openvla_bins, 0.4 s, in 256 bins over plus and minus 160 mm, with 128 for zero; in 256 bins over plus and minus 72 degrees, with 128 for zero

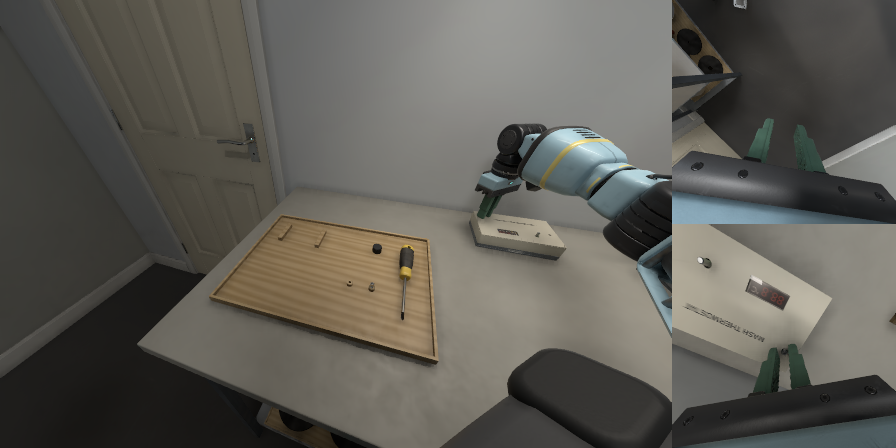R 433 -32 652, -2 80 59, -92 22 -33, 14. L -650 234 213, -1 82 58, -91 24 -35, 30. Base. Head -25 36. Camera 420, 0 -81 -59

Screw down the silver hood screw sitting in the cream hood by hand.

128 128 128 130 63 80 32 128 128 128 128 128 128 70 128 128 128 128 128
